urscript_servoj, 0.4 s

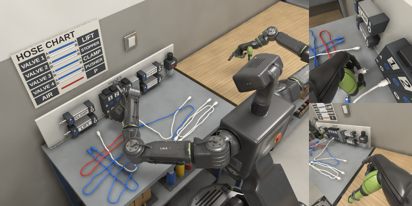R joints 59 100 -53 96 143 -69 -10, 367 -404 203, -17 65 -74, 97 26 0, 72, tips 15 -12 123, 15 105 124, 6 44 74, -10 40 66, -21 39 59. L joints 78 42 -71 86 52 -93 138, 620 276 85, 43 -34 -83, -5 -94 35, 2, tips 17 -34 106, 19 -57 108, 7 -45 63, -10 -43 56, -22 -42 51. Torso joints 378. Base. Camera -285 782 1147, 55 -46 -70, -67 -74 -4
servoj([1.0382, 1.7523, -0.9325, 1.6761, 2.5045, -1.2083, -0.1675]) # right
rq_move(64) # right
set_thumb([0.015, -0.012, 0.123]) # right
set_index([0.015, 0.105, 0.124]) # right
set_middle([0.006, 0.044, 0.074]) # right
set_ring([-0.010, 0.040, 0.066]) # right
set_little([-0.021, 0.039, 0.059]) # right
servoj([1.3635, 0.7375, -1.2414, 1.4943, 0.9111, -1.6292, 2.4049]) # left
rq_move(250) # left
set_thumb([0.017, -0.034, 0.106]) # left
set_index([0.019, -0.057, 0.108]) # left
set_middle([0.007, -0.045, 0.063]) # left
set_ring([-0.010, -0.043, 0.056]) # left
set_little([-0.022, -0.042, 0.051]) # left
set_torso([0.378])
set_base([0.000, 0.000, 0.0000])

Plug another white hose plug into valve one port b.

servoj([1.0392, 1.7539, -0.9322, 1.6770, 2.5062, -1.2090, -0.1674]) # right
set_index([0.016, 0.106, 0.124]) # right
set_middle([0.007, 0.043, 0.074]) # right
set_ring([-0.010, 0.040, 0.067]) # right
set_little([-0.021, 0.039, 0.060]) # right
servoj([1.3312, 0.6364, -1.2420, 1.3132, 0.9106, -1.5334, 2.4259]) # left
rq_move(255) # left
set_thumb([0.020, -0.050, 0.097]) # left
set_index([0.022, -0.040, 0.097]) # left
set_ring([-0.010, -0.044, 0.056]) # left
set_little([-0.021, -0.042, 0.051]) # left
set_base([0.000, 0.000, 0.0002])
